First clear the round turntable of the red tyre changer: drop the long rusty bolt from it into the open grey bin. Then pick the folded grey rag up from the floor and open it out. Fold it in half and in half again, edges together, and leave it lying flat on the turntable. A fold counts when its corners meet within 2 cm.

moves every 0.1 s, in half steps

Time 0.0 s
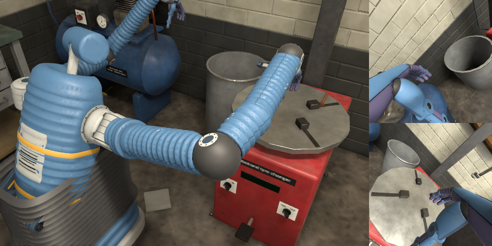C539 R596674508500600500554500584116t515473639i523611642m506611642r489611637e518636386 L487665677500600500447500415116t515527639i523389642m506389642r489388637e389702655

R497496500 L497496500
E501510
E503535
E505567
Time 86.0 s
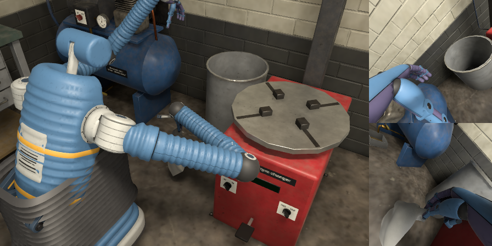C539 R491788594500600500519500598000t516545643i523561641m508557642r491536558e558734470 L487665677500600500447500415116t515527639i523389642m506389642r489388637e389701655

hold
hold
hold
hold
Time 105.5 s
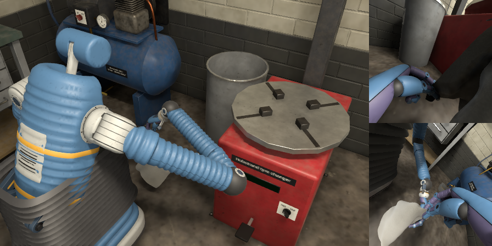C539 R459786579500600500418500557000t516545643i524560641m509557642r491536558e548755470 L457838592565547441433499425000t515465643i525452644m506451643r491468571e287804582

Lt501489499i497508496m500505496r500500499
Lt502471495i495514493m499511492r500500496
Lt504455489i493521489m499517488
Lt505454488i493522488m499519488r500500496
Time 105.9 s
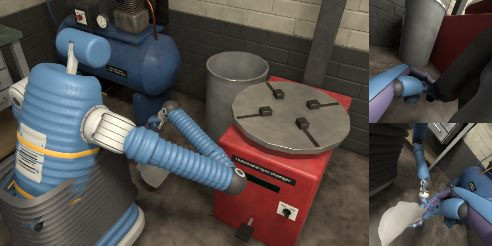C539 R459786579500600500418500557000t516545643i524560641m509557642r491536558e548755470 L457838592565547441433499425000t513464643i524453643m505452642r491468568e287804582

Lr500499496
L502498499t506456488
Lr500499496
Lr500499497
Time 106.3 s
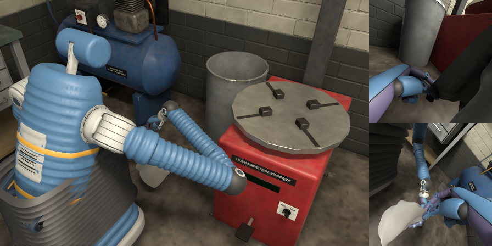C539 R459786579500600500418500557000t516545643i524560641m509557642r491536558e548755470 L457838592566547441433499425000t513462644i524453643m504452642r491467563e287804582

Lr500499497
Lr500499497
Lr500499497
Lr500499498
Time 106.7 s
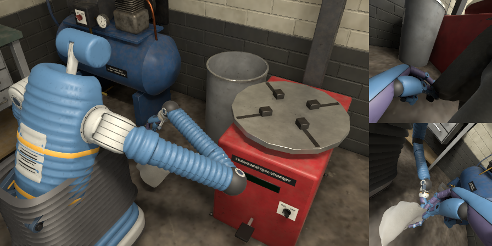C539 R459786579500600500418500557000t516545643i524560641m509557642r491536558e548755470 L457838592565547441433499425000t513462644i524453643m504452642r491466559e287804582

Lr499498498
hold
hold
hold
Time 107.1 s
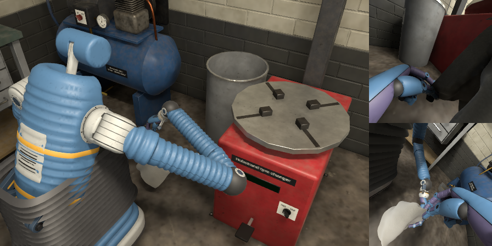C539 R459786579500600500418500557000t516545643i524560641m509557642r491536558e548755470 L457838592565547441433499425000t513462644i524453643m504452642r490464557e287804582

hold
hold
hold
hold
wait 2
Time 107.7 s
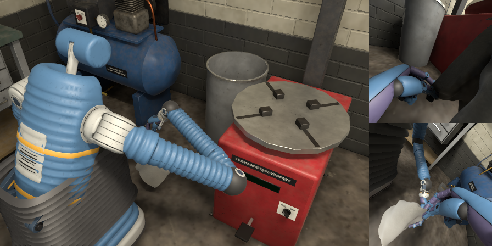C539 R459786579500600500418500557000t516545643i524560641m509557642r491536558e548755470 L457838592565547441433499425000t513462644i524453643m504452642r490464557e287804582

hold
hold
hold
hold
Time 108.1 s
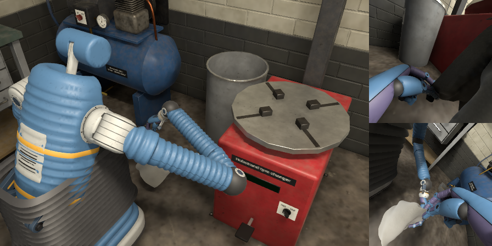C539 R459786579500600500418500557000t516545643i524560641m509557642r491536558e548755470 L457838592565547441433499425000t513462644i524453643m504452642r490464557e287804582

hold
hold
hold
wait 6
R499496498 L495492506503500500500
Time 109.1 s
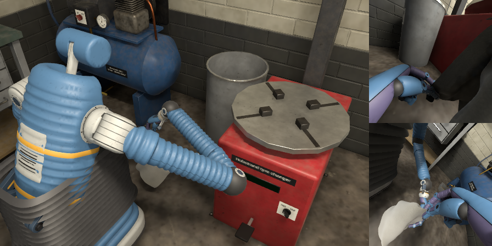C539 R459786579500600500418500557000t516545643i524560641m509557642r491536558e548755470 L457838592565547441433499425000t513462644i524453643m504452642r490464557e287804582

R499496496500498500500 L491488514505500504500
R499494496500496500500 L487486519507500507500
R499496496500496500500 L484486519509500509500
R499498496500496500500 L480482520510502507500
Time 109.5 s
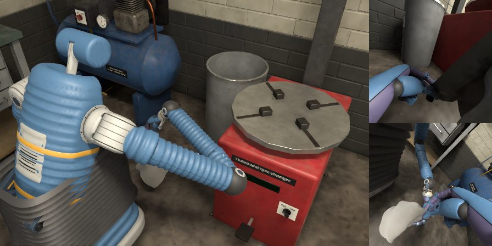C539 R459786579500600500417500555000t516545643i524560641m509557642r491536558e548755470 L454836596563554444433500426000t513462644i524453643m504452642r490464557e286804582

R499498496500496500500 L476480522511502509500
R496498495500496500500 L472476523513502511500
R495500494500496500500 L470476520513502511500e479484515
R495500494500494500500 L467474516514502512500e477484516
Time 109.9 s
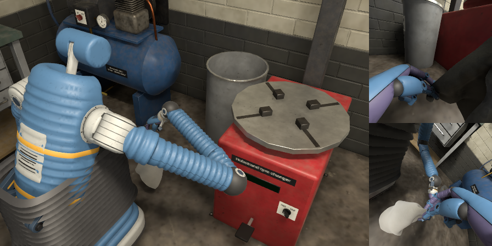C539 R459786578500600500415500552000t516545643i524560641m509557642r491536558e548755470 L448833601558563448432502427000t513462644i524453643m504452642r490464557e282801584

R497502492500494500500 L465472516514502512500
R498504494500494500500 L459472512515502514500
R500502493500494500500 L455470510515502514500
R498502494500494500500 L455466506515502514500
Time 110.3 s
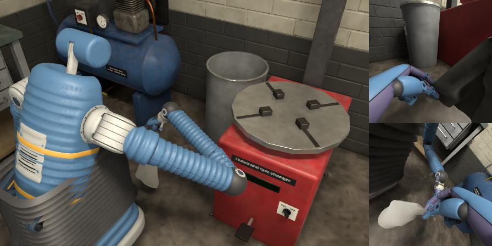C539 R458787576500600500413500549000t516545643i524560641m509557642r491536558e549755470 L439827604551573455431504428000t513462644i524453643m504452642r490464557e276797587

R495504494500494500500 L457462502517502513500
R495506494500494500500 L465464506518502514500
R497508492500494500500 L473466510516504515500
R497510492500494500500 L479466515516504515500
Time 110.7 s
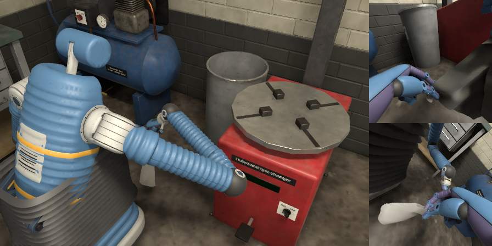C539 R457789575500600500411500545000t516545643i524560641m509557642r491536558e548755469 L432821607543583464429506430000t513462644i524453643m504452642r490464557e272794589

R497510492500494500500 L481468514516502515500
R497510492500494500500 L483464510516502515500
R499512491500494500500 L483462507518502514500
R499512491500494500500 L487462507518502514500
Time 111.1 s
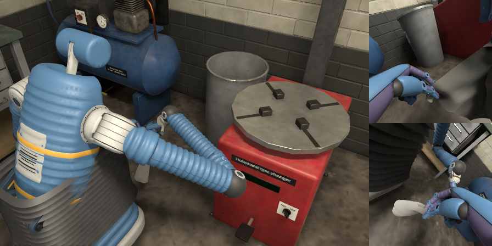C539 R457792573500600500409500541000t516545643i524560641m509557642r491536558e548756468 L428815609533591475428507431000t513462644i524453643m504452642r490464557e272792594

R500514493500494500500 L491466504515502514500
R500514493500494500500 L491468504515502514500
R500514493500494500500 L491470501515504514500
R498512494500494500500 L493470500514504512500
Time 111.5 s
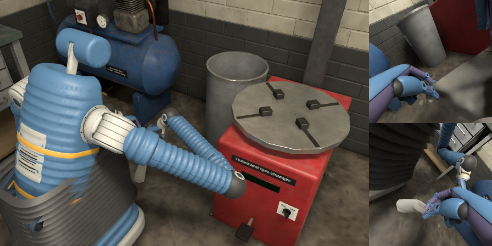C539 R457796572500600500407500537000t516545643i524560641m509557642r491536558e547757467 L426809611524596484426508434000t513462644i525452644m504452642r490464557e275791598

R498512494500496500500 L493472500514502512500
R497512492500496500500 L494474499513500511500
R498512494500496500500 L496474498511502509500e518496521
R498510494500496500500 L496478495510502510500e517496520
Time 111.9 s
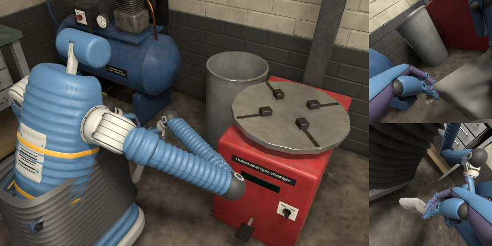C539 R456799571500600500406500534000t516545643i524560641m509557642r491536558e547758466 L424804611517598493424509435000t513462644i525452644m504452642r490464557e278791602

R501508494500496500500 L496480495510502510500
R501508494500496500500 L499482496507502507500
R499508496500496500500 L500486497506502505500
R499504496 L499492498505500504500
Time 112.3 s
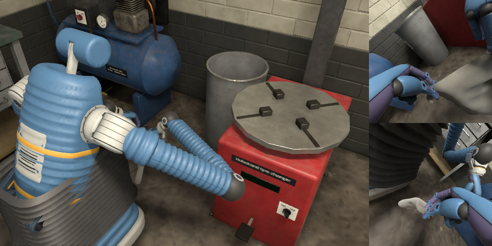C539 R456801571500600500405500532000t516545643i524560641m509557642r491536558e546758465 L424801610513599498423508436000t513462644i525452644m504452642r490464557e282791604

hold
L498498501500500500500
hold
hold
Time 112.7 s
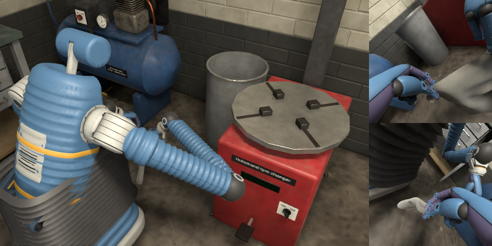C539 R456801571500600501405500532000t516545643i524560641m509557642r491536558e546758465 L424801610512599499423509436000t513462644i525452644m504452642r490464557e283791604

hold
hold
hold
hold
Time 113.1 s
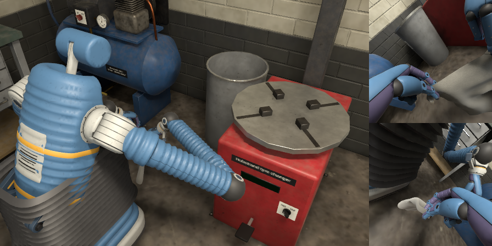C539 R456801571500600501405500532000t516545643i524560641m509557642r491536558e546758465 L424801610512599499423508436000t513462644i525452644m504452642r490464557e283791604

hold
hold
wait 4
R499500498506500498500 L496500505
R497502500512498496500 L495504506
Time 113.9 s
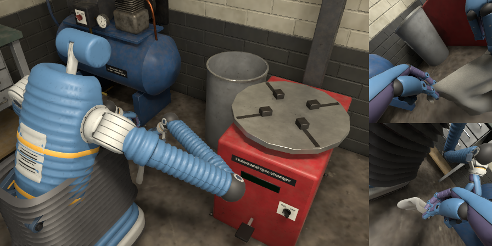C539 R456801571501600503405499532000t516545643i524560641m509557642r491536558e546758465 L424802610512599499423509436000t513462644i525452644m504452642r490464557e282791604

R496504501518498494500 L494506509
R494506502524498492500 L495506514
R492508503527498493500 L493508515500502500500
R491508504527498493500 L494508512
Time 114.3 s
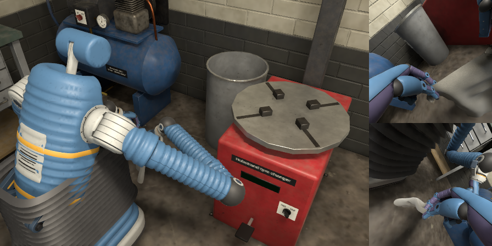C539 R455803573505598520405499531000t516545643i524560641m509557642r491536558e545759460 L423804613512599499423508437000t513462644i525452644m504452642r490464557e281790604

R492508503527498493500 L494508512
R493510500529498492500 L494506512
R494510502529498492500 L494506512
R494510502527498493500 L494508512500502500500
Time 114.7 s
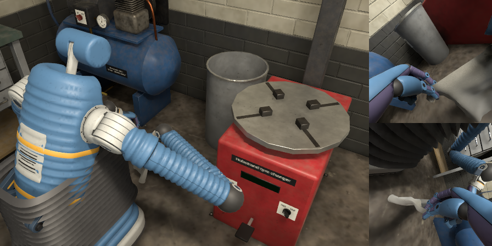C539 R454806574511592538404499530000t516545643i524560641m509557642r491536558e543761454 L422806615512599498423508437000t513462644i525452644m504452642r490464557e279789604

R492510503527496493500 L495510514
R492510503529496492500 L495508514
R494510502529498492500 L495506511
R493510500527498493500 L494506509
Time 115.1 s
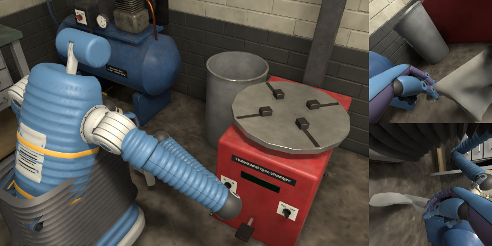C539 R453808576515582555404499528000t516545643i524560641m509557642r491536558e540763447 L421808617512599498422508437000t513462644i525452644m504452642r490464557e277788605

R494510502527498493500 L494508509500502500500
R494510505530498493500 L494508512
R494510505530498493500 L495508511
R492510506527498493500 L494506509
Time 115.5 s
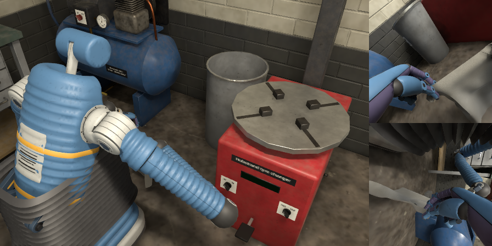C539 R452810578518569570403499526000t516545643i524560641m509557642r491536558e536766439 L421810619512599498422508438000t513462644i525452644m504452642r490464557e275786605

R494510505524498492500 L494506509500502497500
R494508505521498495500 L493504507
R494506502516500495500 L495502504
R496504501512500496500 L498500501
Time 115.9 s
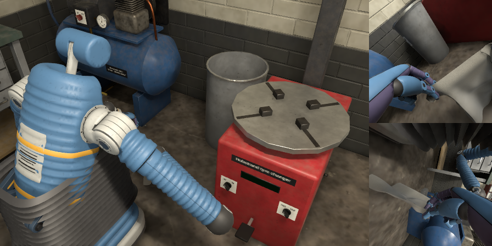C539 R451812579520559578403500525000t516545643i524560641m509557642r491536558e532770434 L420811621513599498421509439000t513462644i525452644m504452642r490464557e273785605

hold
L500498500
hold
hold
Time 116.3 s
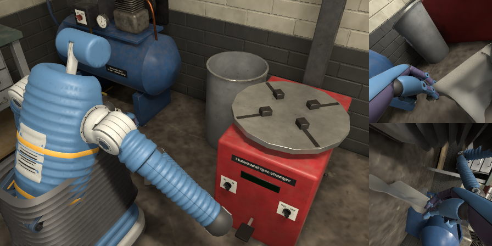C539 R450812579521557579403500525000t516545643i524560641m509557642r491536558e531770433 L420812621513599498421509439000t513462644i525452644m504452642r490464557e273785605

hold
hold
hold
hold
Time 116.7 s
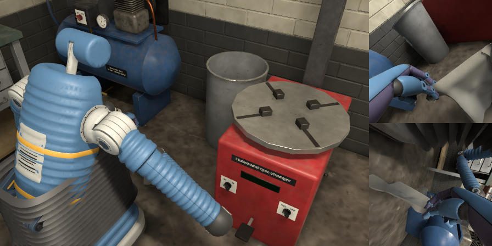C539 R450812579521557579403500525000t516545643i524560641m509557642r491536558e530770433 L420812621513599498421509439000t513462644i525452644m504452642r490464557e273785605

hold
hold
hold
hold
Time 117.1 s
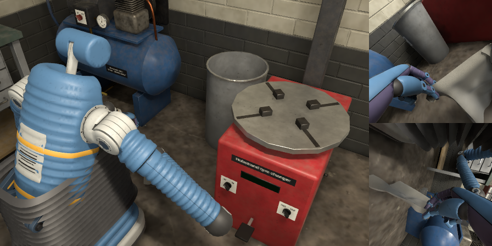C539 R450812579521557579403500525000t516545643i524560641m509557642r491536558e530770433 L420812621513599498421509439000t513462644i525452644m504452642r490464557e273785605

hold
hold
hold
hold
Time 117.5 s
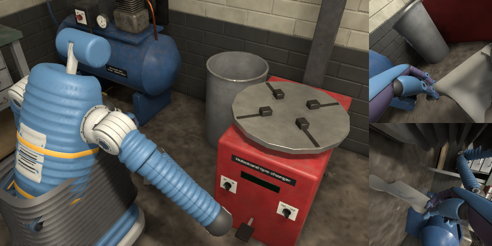C539 R450812579521557579403500525000t516545643i524560641m509557642r491536558e530770433 L420812621513599498421509439000t513462644i525452644m504452642r490464557e273785605

hold
hold
hold
hold
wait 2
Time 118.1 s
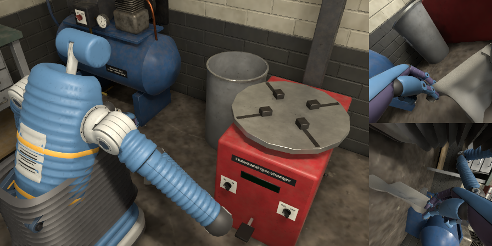C539 R450812579521557579403500525000t516545643i524560641m509557642r491536558e530770433 L420812621513599498421509439000t513462644i525452644m504452642r490464557e273785605

hold
hold
hold
hold
hold
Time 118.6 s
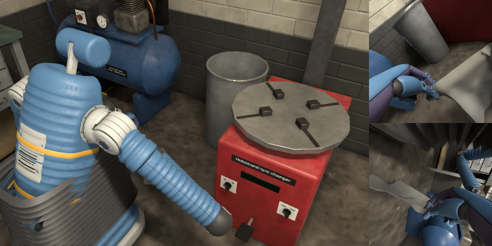C539 R450812579521557579403500525000t516545643i524560641m509557642r491536558e530770433 L420812621513599498421509439000t513462644i525452644m504452642r490464557e273785605

Re489510491
R500496500e472524478
Re459534471
R500496500502500499500e453536470
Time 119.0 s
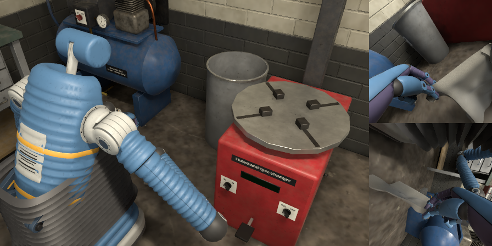C539 R450812579520557579403500525000t516545643i524560641m509557642r491536558e526774430 L420812621513599498421509439000t513462644i525452644m504452642r490464557e273785605

Re449538468
Re445538468
Re440540469
Re436540470
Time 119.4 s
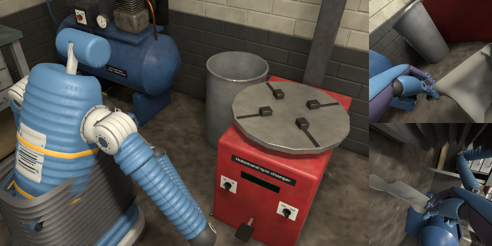C539 R450812579520557580403500525000t516545643i524560641m509557642r491536558e515782424 L420812621513599498421509439000t513462644i525452644m504452642r490464557e273785605

Re432542471
Re426542472
Re422542475
Re440530482
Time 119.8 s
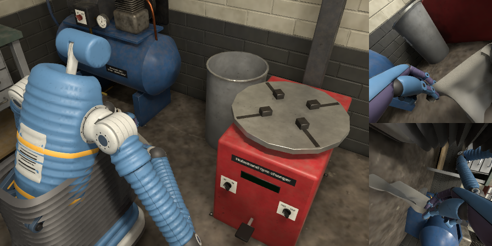C539 R450812579520557580403500525000t516545643i524560641m509557642r491536558e500790419 L420812621513599498421509439000t513462644i525452644m504452642r490464557e273785605

hold
hold
hold
hold
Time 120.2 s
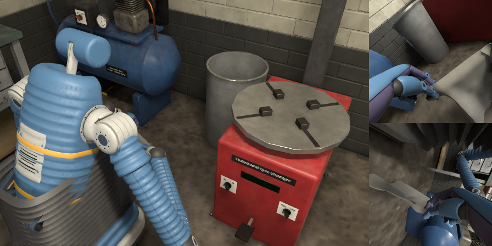C539 R450812579521557580403500525000t516545643i524560641m509557642r491536558e496792418 L420812621513599498421509439000t513462644i525452644m504452642r490464557e273785605

L500496500
hold
hold
hold
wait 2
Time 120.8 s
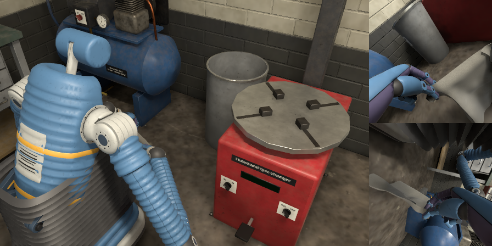C539 R450812579521557579403500525000t516545643i524560641m509557642r491536558e496792418 L420812621513599498421509439000t513462644i525452644m504452642r490464557e273785605

hold
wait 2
R499512498 L499510496501500502500
R499526496 L500522493503498500500
R501542494 L497538490504496499500e491510477
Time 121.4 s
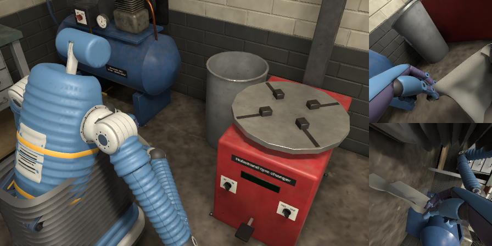C539 R450815579521557579403500525000t516545643i524560641m509557642r491536558e496792418 L420814620512599499422509438000t513462644i525452644m504452642r490464557e273786603

R503548498 L495546489508496497500
R504552502e500500500 L497550492508496497500
R506550508e500504507 L503548500506496498500
R509548516498500501500e505506516 L507544510506496498500
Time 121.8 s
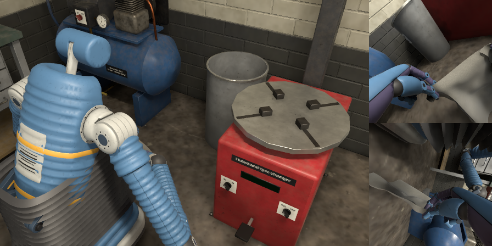C539 R451826579521557579403500525000t516544643i524560641m509557642r491536558e496792417 L419825619514599503424513437000t513462644i525453644m504452641r490464557e271789597

R512546523497500502500e508508529 L507542517505496496500
R514542529494500502500e509512536 L509544523505496496500
R519538536e511512542 L510544530
R520538538496500501500e512512543 L510542535503498498500
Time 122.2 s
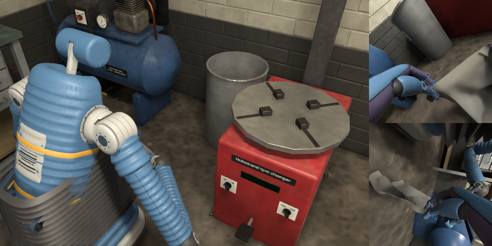C539 R454835585520559578403500525000t516544643i524560641m509557642r491536558e498794424 L422834624516599507426516435000t513462644i525453644m504452641r490464557e273792594

R521538539494500502500e513510545 L511540536504496495500
R521538539e511510546 L514540537504496495500
R521538542496498501500e511510546 L517538537505496496500
R521540542496498501500e511510549 L517538537503496498500
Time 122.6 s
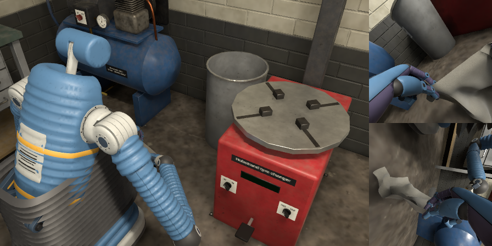C539 R459844593519562576403500525000t516544643i524560641m509557642r491536558e500796433 L425843632518598509428519434000t513462644i525453644m504452641r490464557e276794593

R522536544496500501500e509510550 L517538534503496498500
R519536540496500501500 L519538536505496496500
R520536538496500501500 L516542535504496495500
R520536538494500502500 L514542537504496495500
